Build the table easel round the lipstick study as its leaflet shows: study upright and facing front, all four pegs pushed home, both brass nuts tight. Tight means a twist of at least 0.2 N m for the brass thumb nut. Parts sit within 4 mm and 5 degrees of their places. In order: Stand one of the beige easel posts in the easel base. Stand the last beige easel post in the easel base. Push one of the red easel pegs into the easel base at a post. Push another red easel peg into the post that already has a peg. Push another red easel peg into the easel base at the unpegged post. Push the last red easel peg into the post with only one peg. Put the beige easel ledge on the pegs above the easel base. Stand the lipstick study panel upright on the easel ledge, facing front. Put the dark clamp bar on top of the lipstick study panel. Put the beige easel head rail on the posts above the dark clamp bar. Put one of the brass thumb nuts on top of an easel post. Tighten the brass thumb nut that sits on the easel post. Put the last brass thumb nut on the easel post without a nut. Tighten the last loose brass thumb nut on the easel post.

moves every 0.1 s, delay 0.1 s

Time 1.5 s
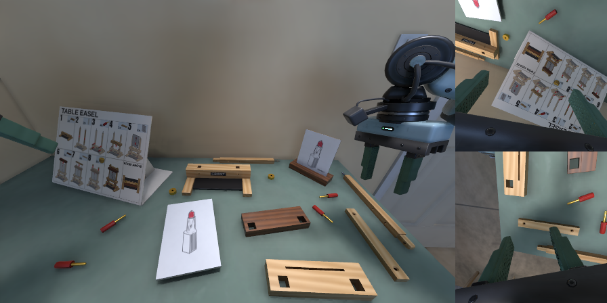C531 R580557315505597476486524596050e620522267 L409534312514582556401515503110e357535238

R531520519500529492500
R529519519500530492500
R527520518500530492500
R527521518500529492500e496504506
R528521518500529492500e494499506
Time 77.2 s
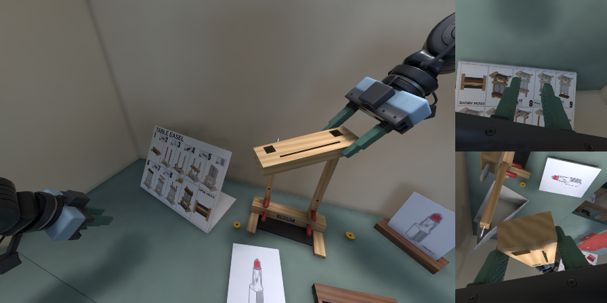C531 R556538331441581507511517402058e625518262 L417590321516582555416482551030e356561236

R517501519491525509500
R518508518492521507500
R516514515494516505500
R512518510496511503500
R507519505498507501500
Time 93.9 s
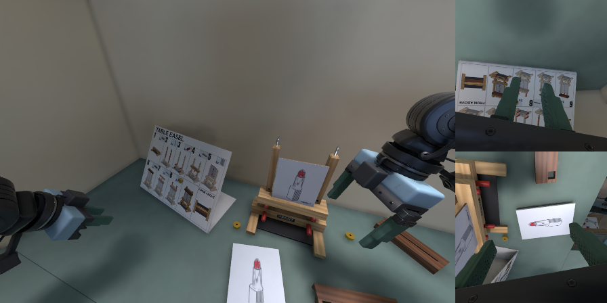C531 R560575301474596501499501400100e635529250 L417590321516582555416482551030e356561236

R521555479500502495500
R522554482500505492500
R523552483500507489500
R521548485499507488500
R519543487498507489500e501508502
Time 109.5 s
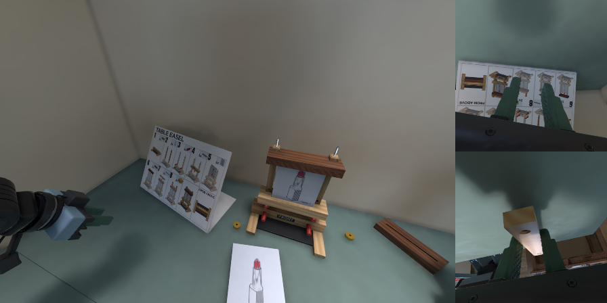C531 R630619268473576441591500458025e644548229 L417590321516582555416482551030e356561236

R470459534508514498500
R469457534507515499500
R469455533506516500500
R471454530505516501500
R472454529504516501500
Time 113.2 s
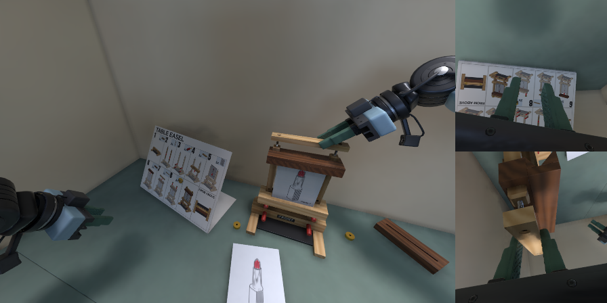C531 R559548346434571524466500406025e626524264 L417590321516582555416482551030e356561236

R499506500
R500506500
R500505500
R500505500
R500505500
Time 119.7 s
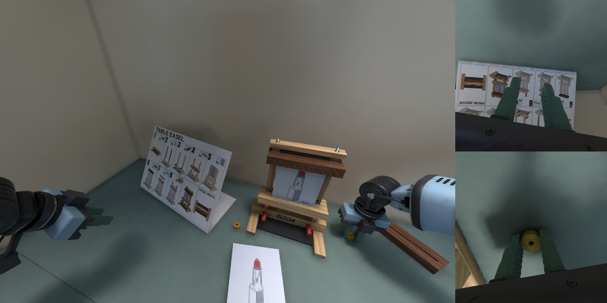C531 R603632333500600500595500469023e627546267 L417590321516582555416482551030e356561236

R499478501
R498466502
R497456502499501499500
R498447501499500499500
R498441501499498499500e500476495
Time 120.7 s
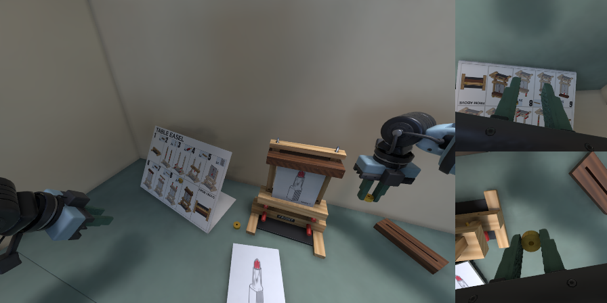C531 R599582336503600499598497480023e625527266 L417590321516582555416482551030e356561236

R486440507499487499500e482475510
R483443508499484500500e479474510
R480447508500482500500e477475511
R475454508500480501500
R470461508500478501500
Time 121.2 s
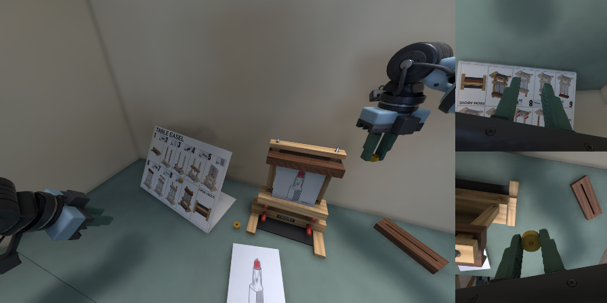C531 R589550340503600499599497510023e613513272 L417590321516582555416482551030e356561236

R466471507500480502500
R466481505500483502500
R472491504501488502500
R478498504501492502500
R488500502
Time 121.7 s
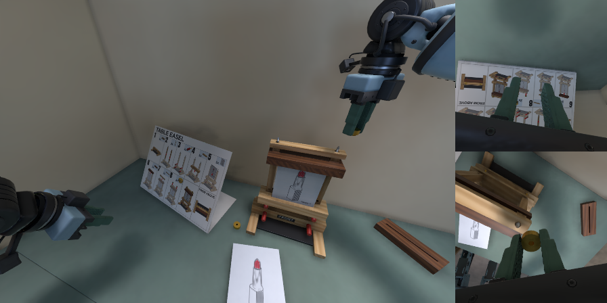C531 R573539343500600500591500541023e603509278 L417590321516582555416482551030e356561236

hold
R500500500
hold
R500501500
R499503499
R499504499
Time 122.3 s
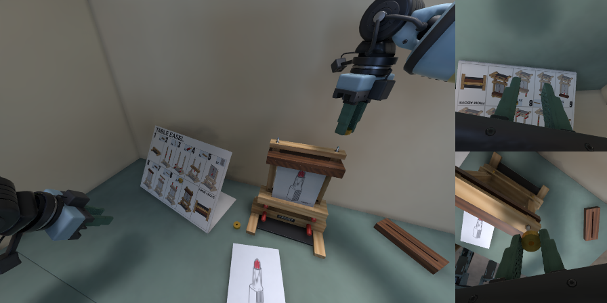C531 R570539344500600500591500542023e603509278 L417590321516582555416482551030e356561236

R499505499
R499505498
R499505498
R499505498
R499505498
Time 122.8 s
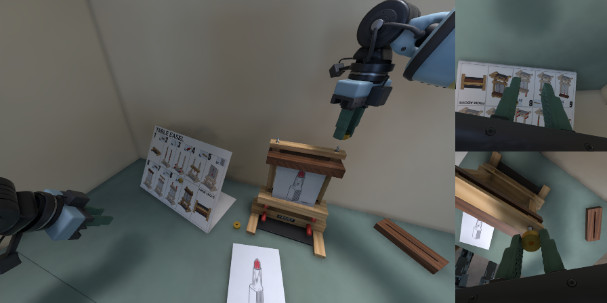C531 R570542343500600500591500542023e604511278 L417590321516582555416482551030e356561236

R498505498
R498505499
R499505499
R499505499
R500505499
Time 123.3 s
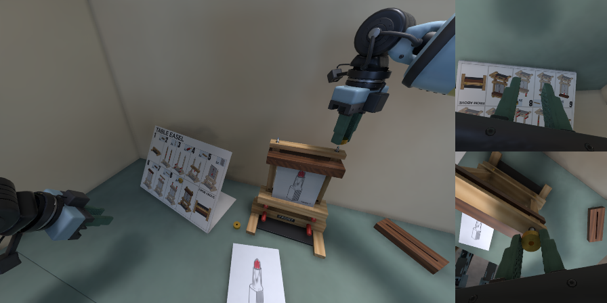C531 R569545342500600500591500542023e605512277 L417590321516582555416482551030e356561236

R500506500
R500506500
R500505500
R500505500
R500506500
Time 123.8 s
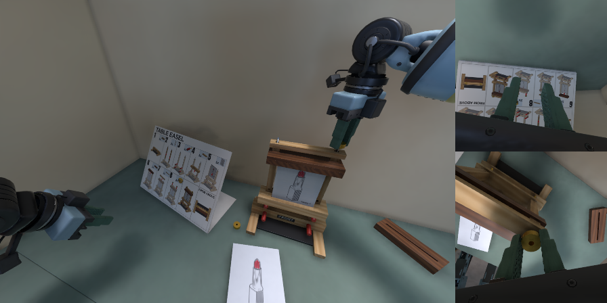C531 R569548342500600500591500542023e606513277 L417590321516582555416482551030e356561236

R500499500
hold
hold
hold
hold
hold
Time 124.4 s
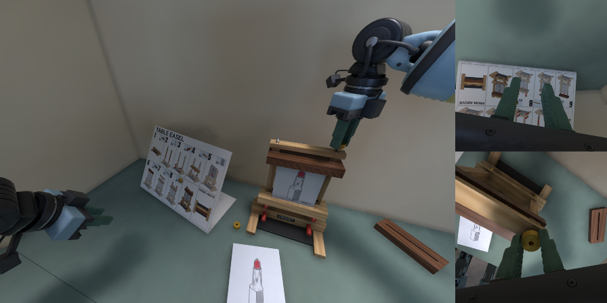C531 R569548342500600500591500542023e606513277 L417590321516582555416482551030e356561236

R499495499
R499490499
R500487499
R500487500
R501488501
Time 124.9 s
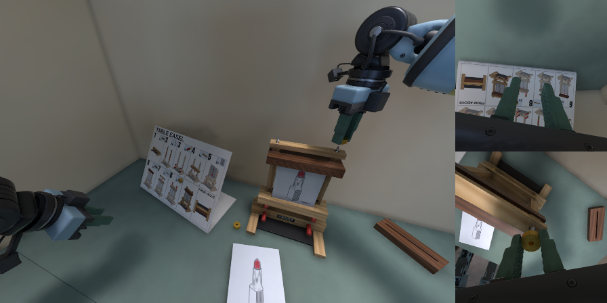C531 R569543342500600500591500542023e605511278 L417590321516582555416482551030e356561236

R501490501
hold
hold
R500500500
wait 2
R501502500
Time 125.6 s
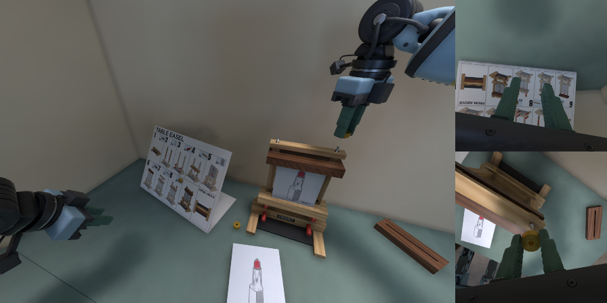C531 R569540342500600500591500542023e604510278 L417590321516582555416482551030e356561236

R501505501
R501506501
R500506500
R500506500
R501506500
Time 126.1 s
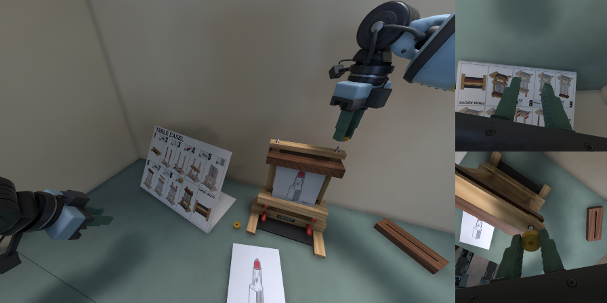C531 R569543342500600500591500542023e605511278 L417590321516582555416482551030e356561236

R501506501
R501506501
R500506500
R500505500
R500505500
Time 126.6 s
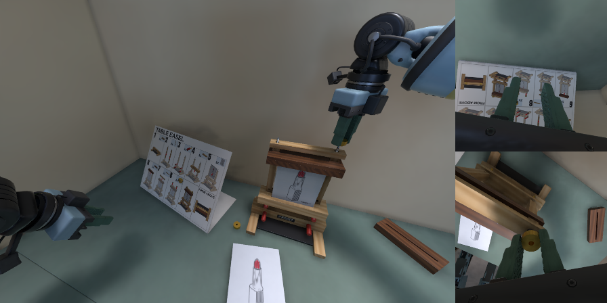C531 R570547342500600500591500542023e606513278 L417590321516582555416482551030e356561236

R500505500
R499506500
R499506500
R500505499
R500505499
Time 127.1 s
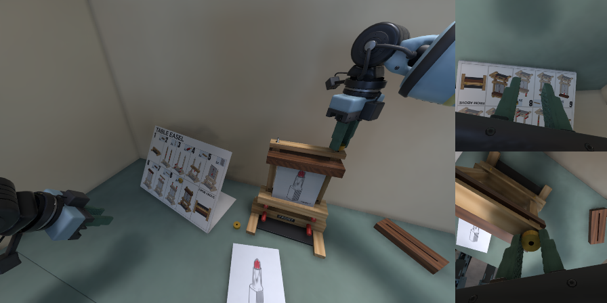C531 R569550342500600500591500542023e607514278 L417590321516582555416482551030e356561236

hold
R500500500
hold
hold
hold
hold
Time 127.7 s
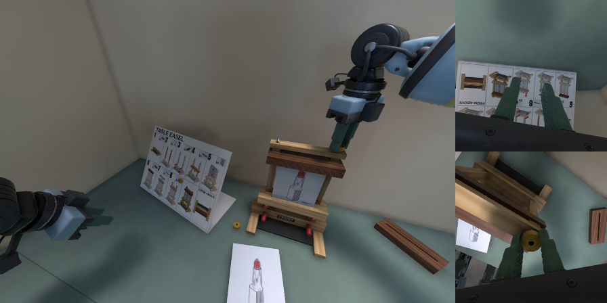C531 R569550342500600500591500542023e607514278 L417590321516582555416482551030e356561236

hold
R500500501500511500500
R500500500500524500500
R500500500500535500500
R500499500500543500500
R500499500500547500500
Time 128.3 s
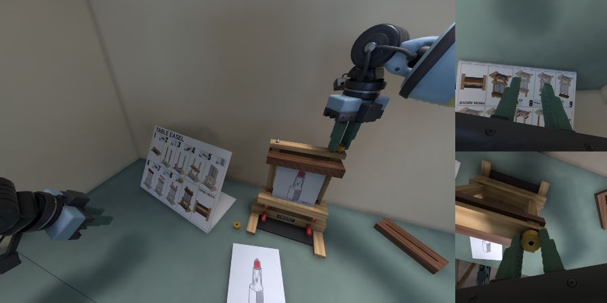C531 R569550342500600500600500502023e607514277 L417590321516582555416482551030e356561236

R500499499500547500500e499493497
R500499499500548500500
R500499500499548500500
R500499500499548500500
R500499499499547500500
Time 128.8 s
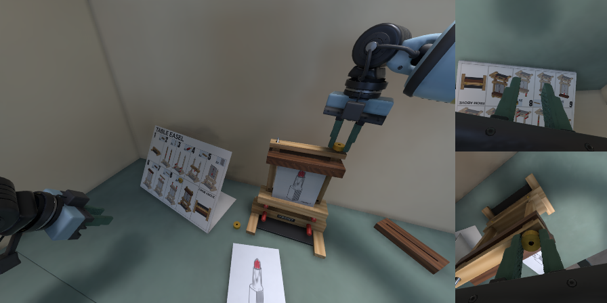C531 R569549342499600500570501428023e607511276 L417589321516582555416482551030e356561236

R500499499499547499500e498492496
R500499499499548499500
R500500499499548500500
R500500500499546500500
R500500499499539500500
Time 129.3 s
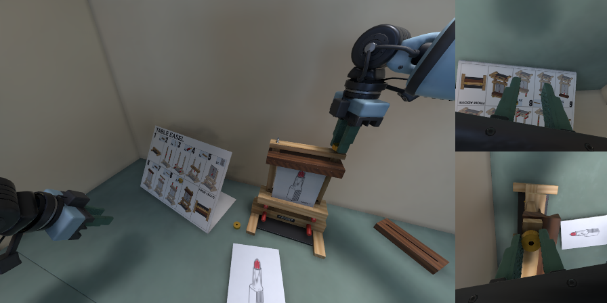C531 R569550342500600501486501401023e606509275 L417590321516582555416482551030e356561236

R500500499499529500500
R500500499499516500500
hold
R500500499498500500500
hold
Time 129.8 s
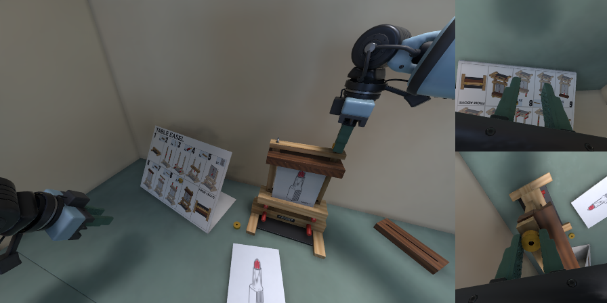C531 R569550342500600501444501417023e606507275 L417590321516582555416482551030e356561236

hold
hold
hold
hold
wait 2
R500500499500487500515
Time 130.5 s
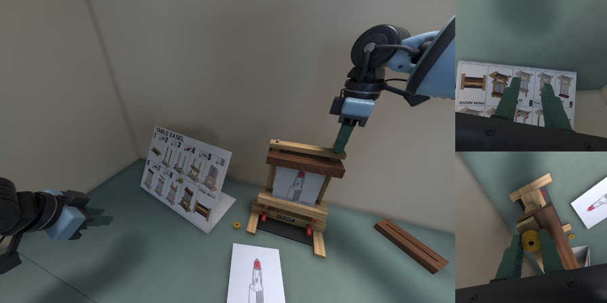C531 R569550342500600500444500417023e606507275 L417590321516582555416482551030e356561236

R500500499500472500512e500501501
R500500500499459500500
R500500501499450500500
R500501501500446500500
R500500500500444500500e502505501
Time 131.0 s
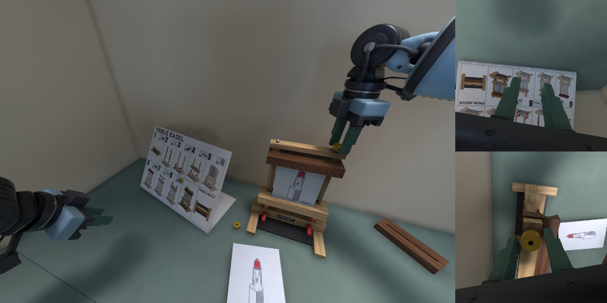C531 R569550342500600500520500402035e606510276 L417590321516582555416482551030e356561236

R500500500500444500500
R500500500501444500500
R501501500501445500500
R500500500500445500500e501504501
R500500500500444500500
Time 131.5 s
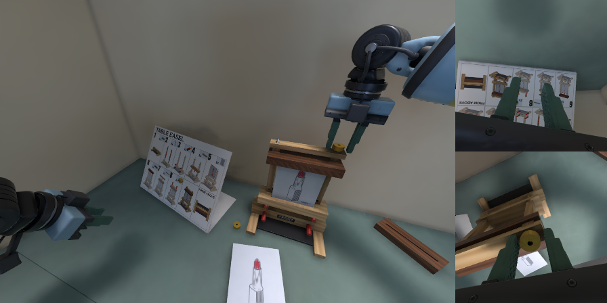C531 R570550342500600500596500471035e607513277 L417590321516582555416482551030e356561236

R500500500500444500500
R500500500500444500500
R500500501500444500500e500503501
R500500501500445500500
R499499500500445500500
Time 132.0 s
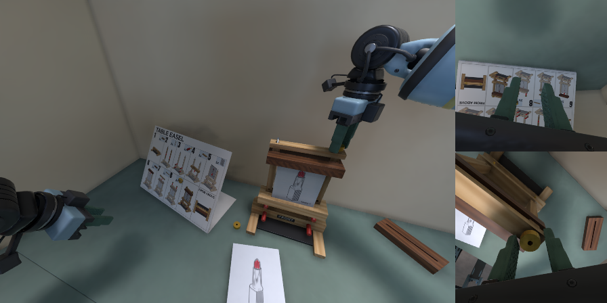C531 R570550342500600500572500570035e607516278 L417590321516582555416482551030e356561236

R500500500500444500500
R500500500500444500500
R500500500500445500500e501502499
R500500500500444500500
R500500500500444500500
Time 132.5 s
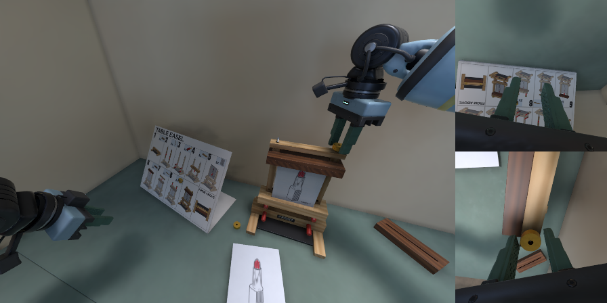C531 R569550342500600500473500596035e607518279 L417590321516582555416482551030e356561236

R500500500500446500500
R500500500500455500500
R501500500500467500500
R501501500500482500500
R500500500
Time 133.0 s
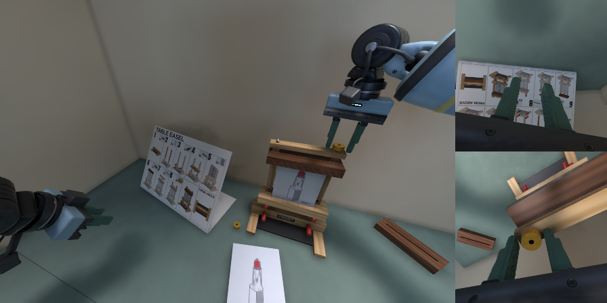C531 R570550342500600500416500554035e608520280 L417590321516582555416482551030e356561236

hold
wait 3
R500500501
hold
hold
hold
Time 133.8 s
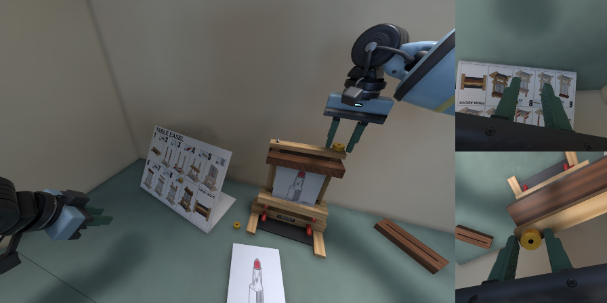C531 R570550342500600500416500554035e607520280 L417590321516582555416482551030e356561236

R500500500500511500465
R500500500500525500500e500495498
R500500501500537500500
R500500501500546500500
R499500500500550500500
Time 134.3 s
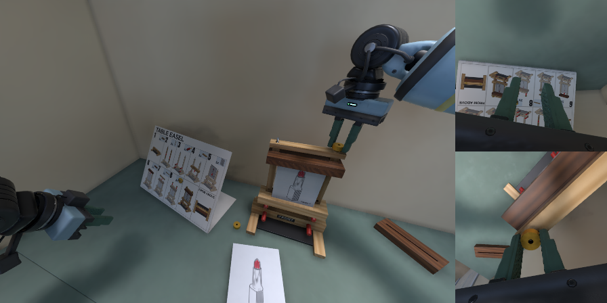C531 R570550343500600500454500589023e607519280 L417590321516582555416482551030e356561236

R499500500500551500500
R500500500500551500500e499494499
R500500500500551500500
R500500500500550500500
R500500500500550500500
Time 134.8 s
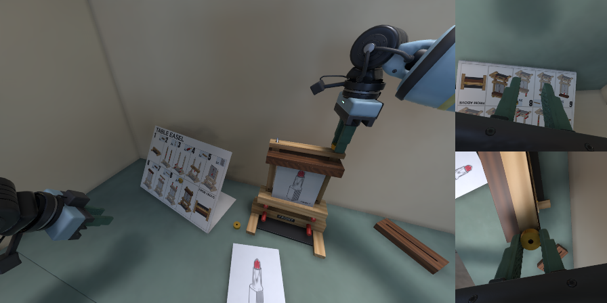C531 R570550343500600500548500588023e607517279 L417590321516582555416482551030e356561236

R500500500500551500500
R500500500500551500500e499493497
R500500500500551500500
R501499499500551500500
R500499500500551500500
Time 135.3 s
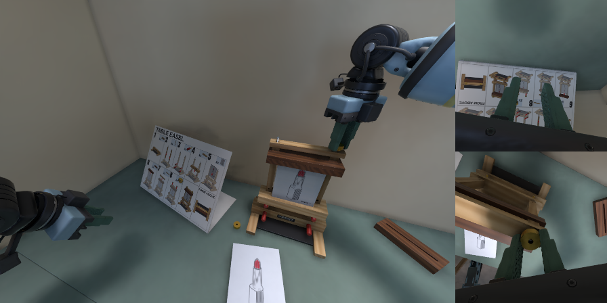C531 R570550342500600500600500510023e607514278 L417589321516582555416482551030e356561236

R500499500500550500500
R500499500500550500500e498493498
R500499500500551500500
R500500500500551500500
R500500500499550500500
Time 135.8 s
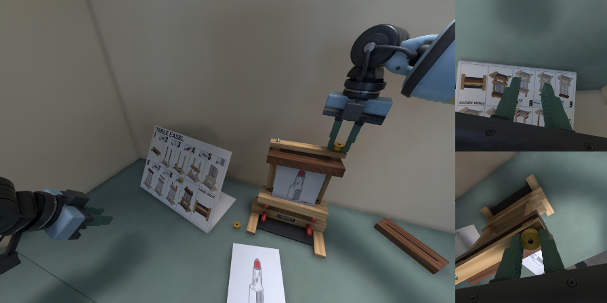C531 R569550343500600501571500430023e606512277 L417589321516582555416482551030e356561236

R500500500499550500500
R501500500500551500500e499493497
R501500499500551500500
R501500499500549500500
R500500500499541500500
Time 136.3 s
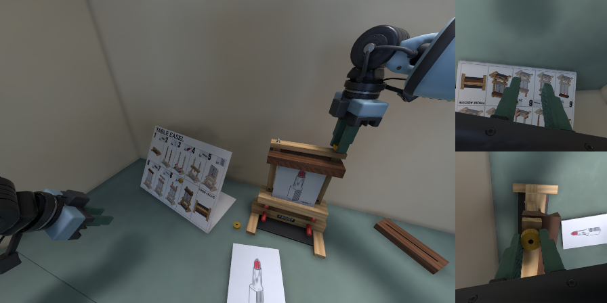C531 R570550343500600501474500403023e606509275 L417590321516582555416482551030e356561236

R500500500499531500500
R500500500500517500500
hold
hold
R500500500500487500515e500499499
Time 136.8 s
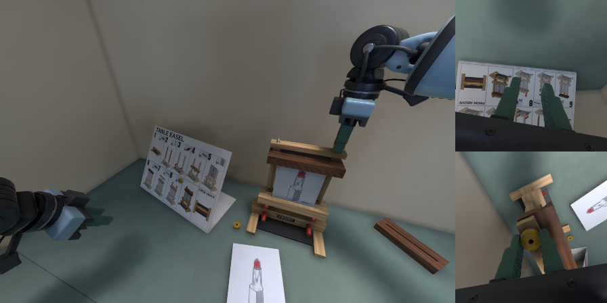C531 R570550343500600500448500415023e605508275 L417590321516582555416482551030e356561236

R500500500500472500512
R500500500500459500500
R501500500500449500500
R500500500500445500500
R500500500500444500500e501504502
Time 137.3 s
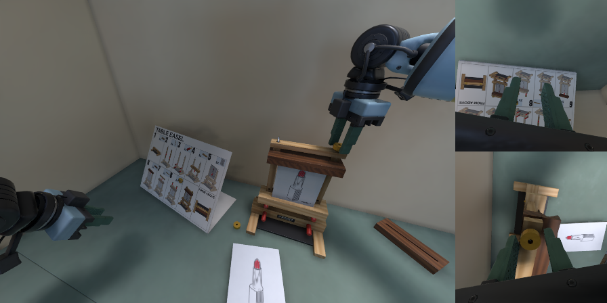C531 R570550342500600500525500403035e606511276 L417590321516582555416482551030e356561236

R500500500500443500500
R500500500500444500500
R500501500500444500500
R499500501501444500500
R499500501501444500500e500503501
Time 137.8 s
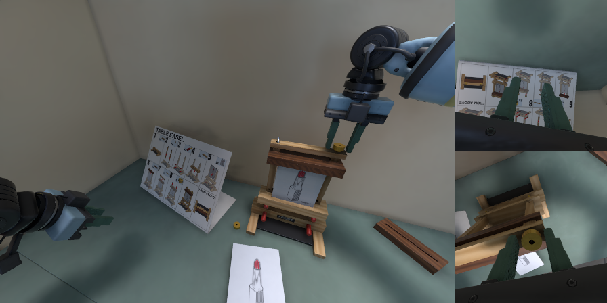C531 R569550343500600500597500476035e607514278 L417590321516582555416482551030e356561236

R500500500500444500500
R500500500500444500500
R501500500500444500500
R501501500500444500500
R500500500500444500500e500502501
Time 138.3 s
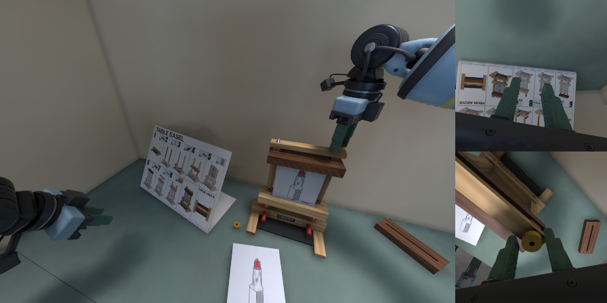C531 R570550343500600500567500574035e607516279 L417589321516582555416482551030e356561236

R499500500500444500500
R499499500500444500500
R500501500500444500500
R500501500500444500500
R500500500500444500500e501501499
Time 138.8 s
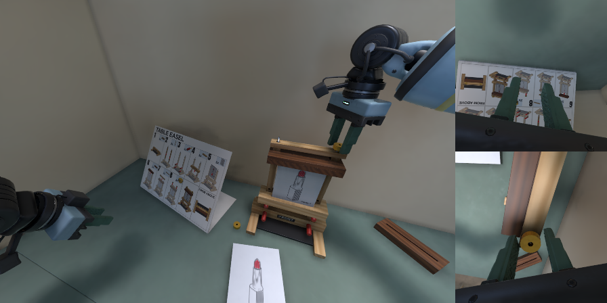C531 R570550343500600500467500594035e607519280 L417590321516582555416482551030e356561236

R500499500500445500500
R500499500500454500500
R500501500500466500500e500500500
R500500500500482500500
hold
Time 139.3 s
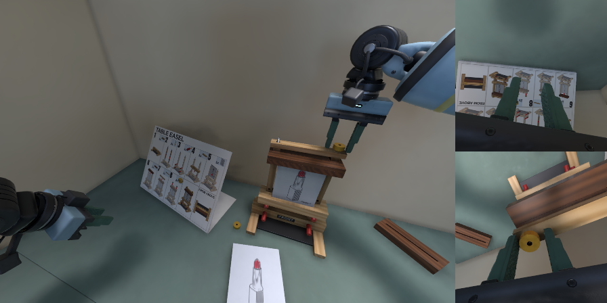C531 R570550343500600500412500547035e607519280 L417590321516582555416482551030e356561236

hold
R500500500500500500500
hold
R500500500500502500465
R500500500500513500500
R499500500500525500500
R499501500500538500500
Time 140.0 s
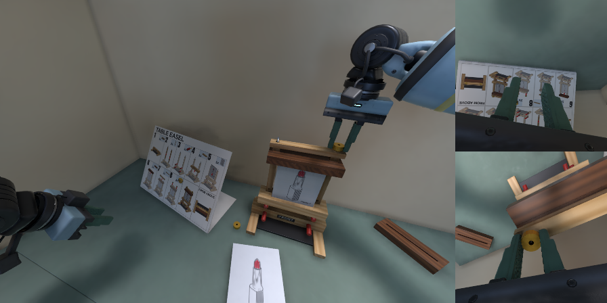C531 R569550343500600500423500563023e607519280 L417590321516582555416482551030e356561236

R500501500500548500500e500495498
R500501500500552500500
R500501500500553500500
R500501500500553500500
R500501499500553500500e500493497
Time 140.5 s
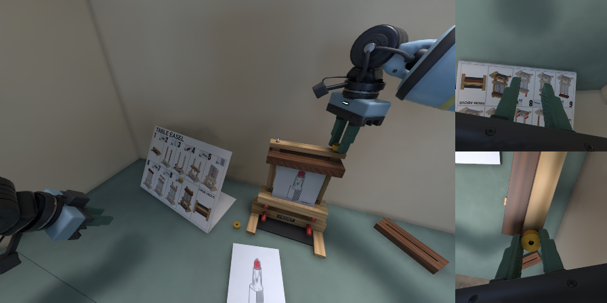C531 R569550343500600500508500600023e607517279 L417590321516582555416482551030e356561236

R501501499499553500500
R501501499499553501500
R500501500499553501500
R500501500499552500500
R500501500499552500500e498494498
